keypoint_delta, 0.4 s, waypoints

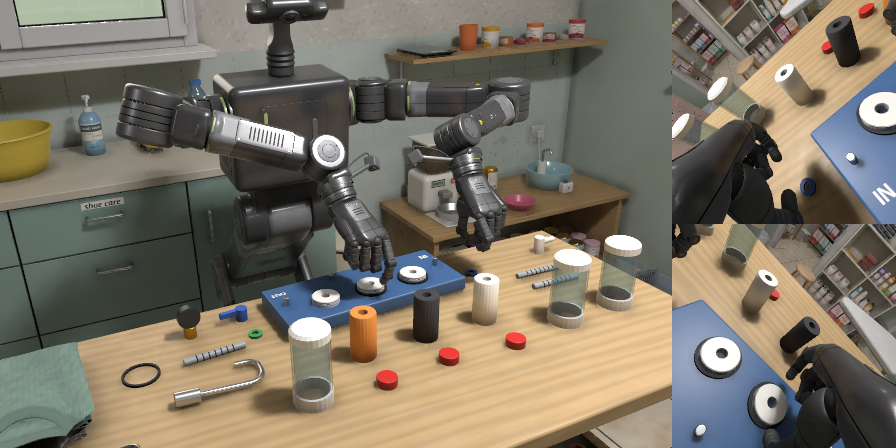R 42 514 992, 0 100 0, 62 0 -79, 41, tips 15 8 117, 15 85 118, 6 44 74, -10 40 66, -21 39 60. L 249 516 1094, 0 100 0, -34 0 94, 21, tips 17 -22 107, 17 -72 108, 6 -44 74, -10 -40 66, -21 -39 60. Camera 576, -1 39 92, 100 3 0

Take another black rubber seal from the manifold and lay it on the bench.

R501516499502500496497500503t500501499i500499499m500500500r500500500l500500500 L500500500501500496498500504t500500500i500500500m500500500r500500499l500500500
